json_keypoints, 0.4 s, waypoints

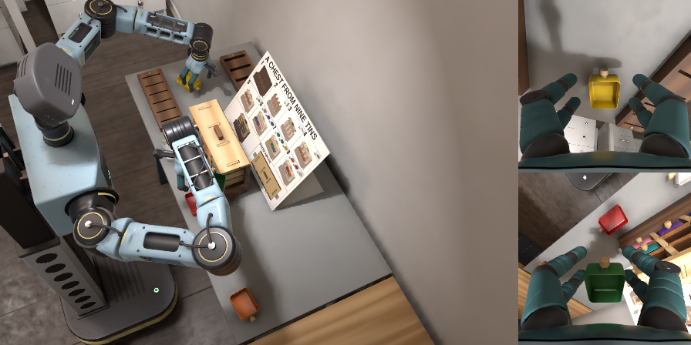R 336 -107 219, 11 -6 -99, 56 83 2, 44, tips 19 -30 131, 19 30 131, -19 34 131, -19 -34 131. L 512 360 69, -6 13 -99, -91 -41 0, 71, tips 19 44 131, 19 -43 131, -19 -43 131, -19 43 131. Base. Camera 151 -723 1352, 27 43 -86, 91 -41 8
{"right": {"points": [322.7, -99.9, 338.3, 318.1, -133.3, 218.7, 353.9, -79.9, 219.7], "thumb": [18.6, -30.2, 131.2], "index": [18.6, 30.3, 131.0], "middle": [-18.6, 34.0, 131.3], "ring": [-18.6, -34.0, 131.4]}, "left": {"points": [519.5, 344.7, 187.4, 470.9, 341.5, 68.7, 553.6, 379.0, 68.6], "thumb": [18.7, 43.7, 131.1], "index": [18.6, -43.3, 131.1], "middle": [-18.6, -43.4, 131.0], "ring": [-18.6, 43.2, 131.1]}, "base": [0.0, 0.0, 0.000]}

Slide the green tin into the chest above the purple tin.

{"right": {"points": [284.9, -21.1, 306.3, 292.7, -54.6, 186.9, 306.5, 8.2, 187.5], "thumb": [18.6, -30.3, 131.2], "index": [18.6, 30.2, 131.1], "middle": [-18.6, 3.0, 122.3], "ring": [-18.6, -5.0, 123.4]}, "left": {"points": [519.3, 345.3, 187.2, 470.7, 342.0, 68.4, 553.6, 379.6, 68.3], "thumb": [18.7, 43.8, 131.1], "index": [18.6, -43.6, 131.1], "middle": [-18.6, -43.7, 131.0], "ring": [-18.6, 43.1, 130.8]}}
